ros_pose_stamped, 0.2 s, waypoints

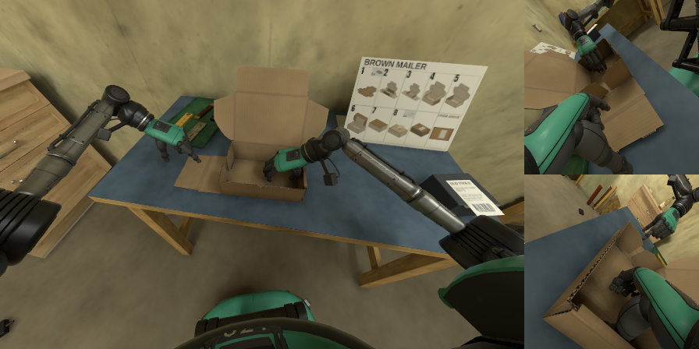R 481 -139 817, 18 0 -98, 18 98 4, 56, tips 9 15 123, 20 85 125, 4 86 125, -12 88 121, -27 88 109. L 576 181 856, -1 -8 -100, 23 97 -8, 67, tips 15 10 124, 16 -101 125, 6 -43 75, -10 -40 66, -21 -39 59. Base. Head -9 43. Camera 136 -11 1277, 62 -11 -77, -15 -99 2
right_pose: {position: {x: 0.4812, y: -0.1389, z: 0.8169}, orientation: {x: 0.089, y: 0.992, z: 0.010, w: 0.088}}
right_gripper: {position: 0.0560}
right_thumb: {thumb_x: 0.0087, thumb_y: 0.0147, thumb_z: 0.1232}
right_index: {index_x: 0.0203, index_y: 0.0850, index_z: 0.1252}
right_middle: {middle_x: 0.0038, middle_y: 0.0863, middle_z: 0.1251}
right_ring: {ring_x: -0.0121, ring_y: 0.0877, ring_z: 0.1214}
right_little: {little_x: -0.0270, little_y: 0.0882, little_z: 0.1095}
left_pose: {position: {x: 0.5756, y: 0.1812, z: 0.8561}, orientation: {x: -0.118, y: -0.992, z: 0.043, w: 0.001}}
left_gripper: {position: 0.0669}
left_thumb: {thumb_x: 0.0153, thumb_y: 0.0098, thumb_z: 0.1237}
left_index: {index_x: 0.0155, index_y: -0.1007, index_z: 0.1251}
left_middle: {middle_x: 0.0064, middle_y: -0.0435, middle_z: 0.0746}
left_ring: {ring_x: -0.0097, ring_y: -0.0402, ring_z: 0.0658}
left_little: {little_x: -0.0215, little_y: -0.0391, little_z: 0.0594}
base: {forward: 0.0000, left: 0.0000, turn_left: 0.000}
head: {pan: -0.150, tilt: 0.750}

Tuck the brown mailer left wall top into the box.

right_pose: {position: {x: 0.4807, y: -0.1421, z: 0.7955}, orientation: {x: 0.088, y: 0.993, z: 0.015, w: 0.077}}
right_gripper: {position: 0.0631}
right_thumb: {thumb_x: 0.0150, thumb_y: 0.0080, thumb_z: 0.1247}
right_index: {index_x: 0.0207, index_y: 0.0859, index_z: 0.1254}
right_middle: {middle_x: 0.0039, middle_y: 0.0858, middle_z: 0.1250}
right_ring: {ring_x: -0.0121, ring_y: 0.0878, ring_z: 0.1214}
right_little: {little_x: -0.0272, little_y: 0.0899, little_z: 0.1095}
left_pose: {position: {x: 0.5775, y: 0.1800, z: 0.8357}, orientation: {x: -0.118, y: -0.992, z: 0.042, w: 0.003}}
left_gripper: {position: 0.0544}
left_thumb: {thumb_x: 0.0153, thumb_y: 0.0003, thumb_z: 0.1243}
left_index: {index_x: 0.0155, index_y: -0.0931, index_z: 0.1255}
left_middle: {middle_x: 0.0066, middle_y: -0.0439, middle_z: 0.0746}
left_ring: {ring_x: -0.0097, ring_y: -0.0402, ring_z: 0.0659}
left_little: {little_x: -0.0210, little_y: -0.0386, little_z: 0.0591}
